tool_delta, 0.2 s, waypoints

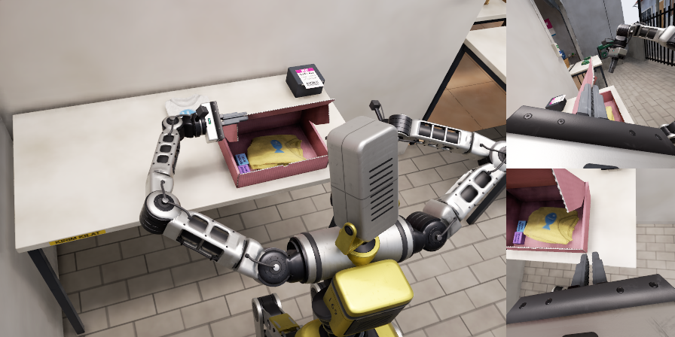R 425 1021 989, -33 81 48, 83 0 56, 8. L 57 917 954, 94 -1 33, 28 55 -79, 2. Base. Camera 1196, 7 77 64, 100 -9 0

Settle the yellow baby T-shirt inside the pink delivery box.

R525524480499498499501 L496516499500500509498 B500500500
